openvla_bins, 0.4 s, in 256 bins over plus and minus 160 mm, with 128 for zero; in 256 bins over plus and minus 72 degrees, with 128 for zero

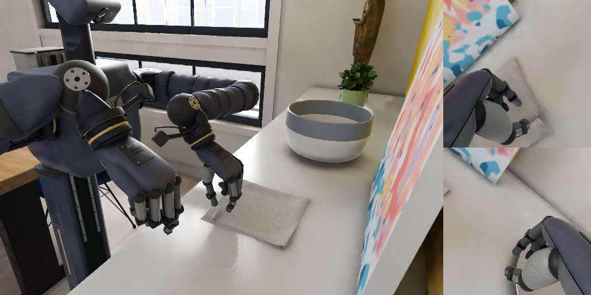R -95 113 451, 0 91 41, 86 21 -46, 9, tips 15 30 125, 15 64 125, 6 44 74, -10 40 66, -21 39 59. L 0 125 664, -1 91 41, -86 -22 47, 11, tips 15 -29 124, 15 -65 125, 7 -44 75, -10 -40 66, -21 -39 60. Camera 428, 1 -91 -41

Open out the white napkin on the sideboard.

128 128 128 128 128 128 24 128 128 128 128 128 128 128 128 128 128 128 128 128 128 128 128 145 131 128 128 128 28 128 128 128 128 128 128 128 128 128 128 128 128 128 128 128
